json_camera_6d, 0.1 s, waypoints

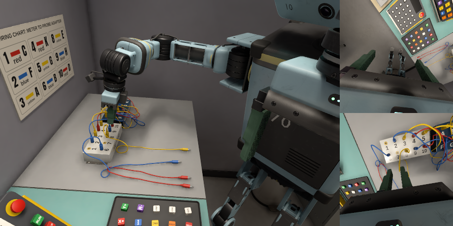R -208 18 727, -21 83 52, 3 -53 85, 22. L 139 75 220, -7 84 53, -63 -45 63, 110. Base. Camera 587, 7 -85 -53
{"right": {"position": [-0.208, 0.018, 0.727], "rotation": [-0.978, -0.191, -0.085, 0.029, -0.527, 0.850], "gripper": 0.022}, "left": {"position": [0.139, 0.075, 0.220], "rotation": [-0.773, 0.288, -0.565, -0.630, -0.453, 0.631], "gripper": 0.110}, "base": [0.000, 0.000, 0.000]}

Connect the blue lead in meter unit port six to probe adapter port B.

{"right": {"position": [-0.177, 0.022, 0.722], "rotation": [-0.999, -0.040, -0.003, 0.019, -0.530, 0.848], "gripper": 0.022}, "left": {"position": [0.139, 0.074, 0.220], "rotation": [-0.773, 0.288, -0.565, -0.630, -0.453, 0.631], "gripper": 0.110}, "base": [0.000, 0.000, 0.000]}
